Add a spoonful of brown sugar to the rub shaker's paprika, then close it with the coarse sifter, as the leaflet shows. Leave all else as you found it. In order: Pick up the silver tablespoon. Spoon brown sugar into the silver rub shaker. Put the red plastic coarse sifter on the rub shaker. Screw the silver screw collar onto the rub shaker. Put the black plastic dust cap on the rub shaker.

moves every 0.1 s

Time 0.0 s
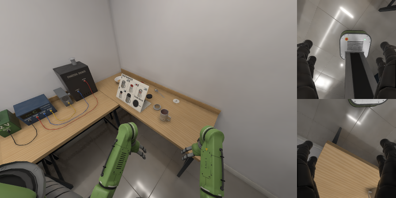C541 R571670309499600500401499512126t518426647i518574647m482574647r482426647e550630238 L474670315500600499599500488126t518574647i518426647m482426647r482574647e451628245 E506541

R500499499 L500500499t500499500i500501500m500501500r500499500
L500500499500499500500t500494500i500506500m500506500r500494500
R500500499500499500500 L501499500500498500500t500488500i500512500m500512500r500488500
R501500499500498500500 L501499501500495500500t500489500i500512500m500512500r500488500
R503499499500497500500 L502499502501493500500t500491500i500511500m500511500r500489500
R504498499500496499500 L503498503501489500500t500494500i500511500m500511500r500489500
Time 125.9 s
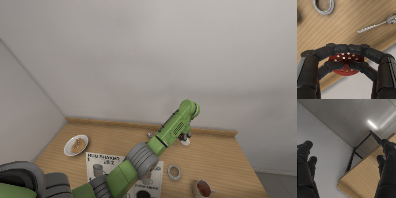C541 R719635254523597504419521445126t518426647i518574647m482574647r482426647e628585243 L551653332500600501437499578000t519508630i518496630m482488630r482512630e493607284 E506541

L526509467499509500500
L524509466500509500500
L523510463500508499500
L522510461500508499500
L518511459500508500500
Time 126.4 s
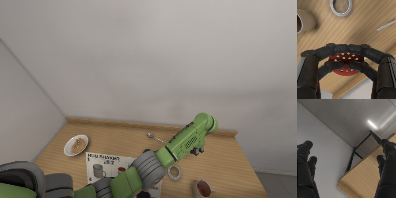C541 R719635254523597504419521445126t518426647i518574647m482574647r482426647e627585243 L564658314499600500450499587000t519508630i518496630m482488630r482512630e499609276 E506541

L515511458500508500500
L512512458499508500500
L509512458499508500500
L505513457499509500500
L503513458500508500500
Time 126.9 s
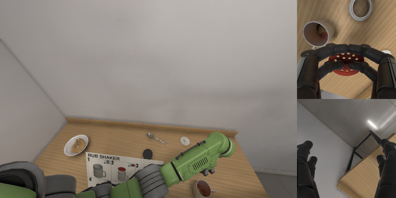C541 R719635254523597504419521445126t518426647i518574647m482574647r482426647e627585243 L570665293498600500463500593000t519508630i518496630m482488630r482512630e499614266 E506541

L500514460500508501500
L498516463499507501500
L497516468499506500500
L497515474499504500500
L497512479500503500500
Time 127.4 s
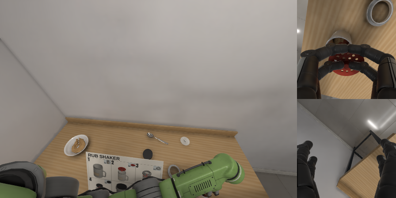C541 R719635254523597504419521445126t518426647i518574647m482574647r482426647e628585244 L570673276497600500474500597000t519508630i518496630m482488630r482512630e497620258 E506541

L496510484500503500500
L496507488
L497504493
L499501496
L499500498
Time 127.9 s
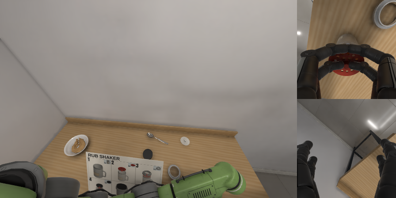C541 R719635254523597504419521445126t518426647i518574647m482574647r482426647e628585243 L569677271497600500477500597000t519508630i518496630m482488630r482512630e495622256 E506541

hold
hold
L499500500
L499502500
L499503500
L499505500
